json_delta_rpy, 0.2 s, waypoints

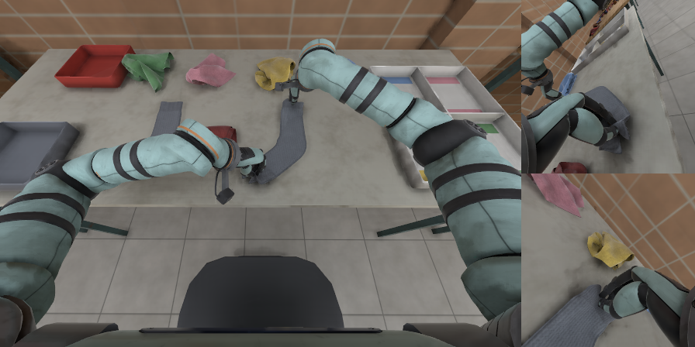R 669 -107 40, 0 0 -100, 100 0 0, 0, tips 13 37 102, 18 47 105, 3 46 104. L 403 18 40, 0 0 -100, -59 81 0, 0, tips 13 -35 102, 18 -48 105, 3 -47 104. Base. Head 0 49. Camera 194 0 446, 46 0 -89, 0 -100 0

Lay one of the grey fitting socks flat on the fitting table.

{"right": {"position": {"x": 0.3, "y": 0.1, "z": 0.2}, "thumb": {"thumb_x": 1.0, "thumb_y": 10.0, "thumb_z": -3.9}, "index": {"index_x": -1.0, "index_y": -8.9, "index_z": -3.1}, "middle": {"middle_x": 0.1, "middle_y": -1.4, "middle_z": -0.5}}, "left": {"position": {"x": 0.1, "y": -0.2, "z": -0.2}, "thumb": {"thumb_x": 1.0, "thumb_y": -9.7, "thumb_z": -4.2}, "index": {"index_x": -0.6, "index_y": 8.4, "index_z": -3.4}, "middle": {"middle_x": 0.1, "middle_y": 2.6, "middle_z": -1.0}}, "base": {"forward": -0.1, "left": 0.1, "turn_left": 0.0}}
